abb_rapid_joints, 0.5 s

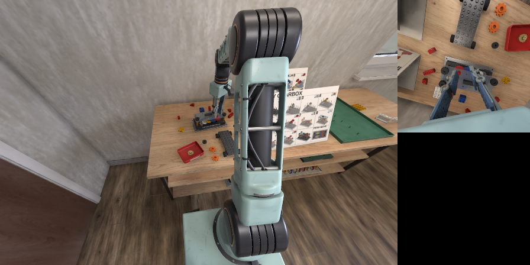R joints 3 31 -5 87 3 63 -44, 565 -60 125, 0 0 -100, -59 81 0, 33. Torso joints 229. Base. Head -8 48. Camera -2 124 604, 66 -9 -74, -14 -99 0
MoveAbsJ [2.7,30.7,-5.1,86.8,2.6,62.8,-44.4], vmax, fine, tool0;
g_MoveTo 33.3;
Set_torso [228.9];
Set_base [0.0,0.0,0.0];
Set_head [-7.9,47.9];

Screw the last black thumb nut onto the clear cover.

MoveAbsJ [2.2,27.4,-1.4,92.3,0.3,60.3,-61.2], vmax, fine, tool0;
Set_head [-7.8,47.8];
